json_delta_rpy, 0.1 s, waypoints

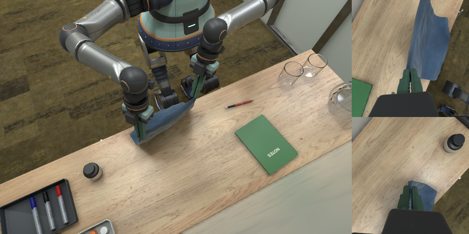R 536 -391 927, 19 -17 -97, -80 -60 -6, 4. L 476 -162 927, 22 -34 -92, -88 -48 -3, 2. Camera 828 -391 1592, -40 17 -90, 43 90 -2

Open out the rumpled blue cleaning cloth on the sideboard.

{"right": {"position": {"x": 19.5, "y": 5.6, "z": -20.7}, "rotation": {"roll": -2.2, "pitch": -2.3, "yaw": 2.3}, "grip": 0.00}, "left": {"position": {"x": 19.6, "y": 5.5, "z": -20.1}, "rotation": {"roll": 1.2, "pitch": 0.4, "yaw": -0.8}, "grip": 0.00}}
